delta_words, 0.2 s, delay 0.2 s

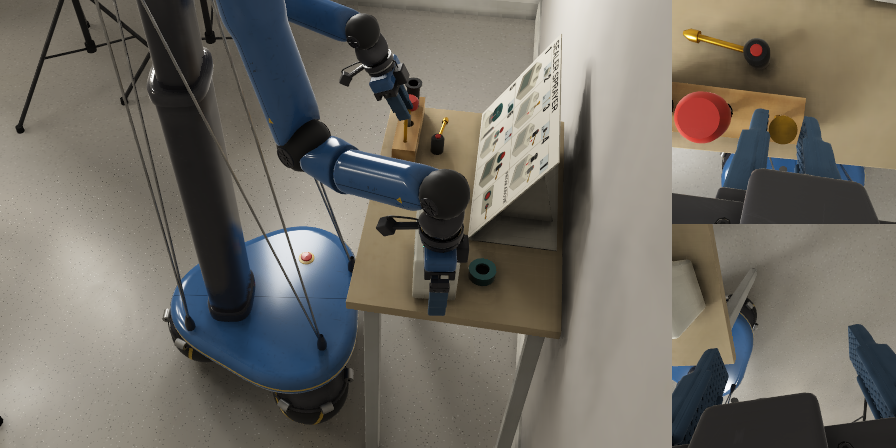R 131 1066 785, 0 100 0, -5 0 -100, 94. L 115 1178 1365, 42 90 -11, -25 0 -97, 24. Base. Camera 1326, -3 76 66, 100 4 0

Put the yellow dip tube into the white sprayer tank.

R right 0 L up 5 near 1 tipaway 0 close 24 B500500500
